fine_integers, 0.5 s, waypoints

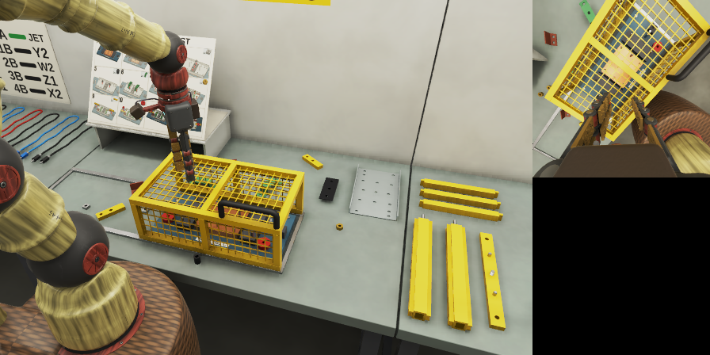R 370 -62 1032, 0 -2 -100, -79 -61 2, 42. Camera -364 -461 1603, 77 22 -60, 25 -97 -2
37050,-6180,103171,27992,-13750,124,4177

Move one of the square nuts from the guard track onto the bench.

41487,9915,98438,24830,-19217,120,2748
